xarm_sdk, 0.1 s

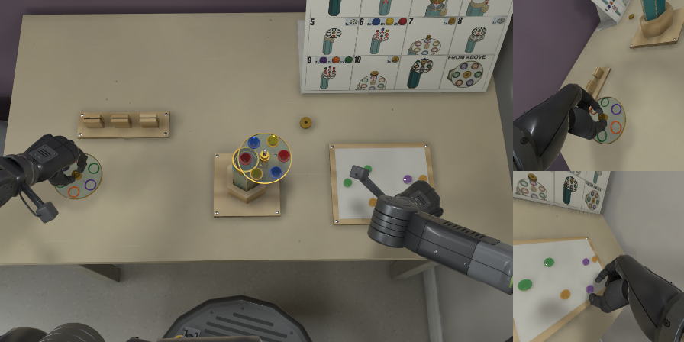R 467 -246 42, -1 -1 -100, 78 -63 0, 14, tips 15 27 124, 15 67 126, 6 44 74, -10 40 66, -21 39 59. L 357 407 86, 0 1 -100, -93 36 0, 4, tips 15 -33 124, 17 -59 125, 6 -45 63, -10 -42 57, -22 -42 52. Base. Camera 139 -16 1091, 30 7 -95, 25 -97 1
right.set_servo_cartesian([466.5, -246.3, 41.8, 179.9, 0.8, 50.9])
right.set_gripper_position(122)
right.move_thumb(15.0, 26.7, 124.4)
right.move_index(15.0, 67.1, 126.0)
right.move_middle(6.2, 43.8, 73.8)
right.move_ring(-10.2, 40.4, 65.9)
right.move_little(-20.9, 39.2, 59.2)
left.set_servo_cartesian([356.7, 407.3, 86.1, 179.9, 0.7, -110.9])
left.set_gripper_position(33)
left.move_thumb(15.3, -33.3, 123.8)
left.move_index(16.6, -59.4, 124.9)
left.move_middle(6.4, -44.6, 63.1)
left.move_ring(-10.2, -41.5, 56.6)
left.move_little(-21.6, -41.6, 51.5)
base.move(0.0, 0.0, 0.0)

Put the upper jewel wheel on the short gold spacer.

right.set_servo_cartesian([466.4, -246.3, 41.8, 179.9, 0.8, 50.9])
right.set_gripper_position(119)
right.move_thumb(15.2, 26.4, 124.4)
right.move_index(14.8, 67.0, 125.9)
right.move_middle(5.8, 43.3, 73.6)
right.move_ring(-10.3, 39.7, 65.6)
right.move_little(-20.7, 39.1, 59.2)
left.set_servo_cartesian([361.4, 389.0, 118.0, 179.9, 0.6, -112.9])
left.set_gripper_position(0)
left.move_thumb(16.9, -49.3, 118.0)
left.move_index(18.6, -44.6, 119.2)
left.move_middle(6.4, -44.1, 63.3)
left.move_ring(-10.3, -42.5, 56.1)
left.move_little(-21.5, -42.4, 50.6)
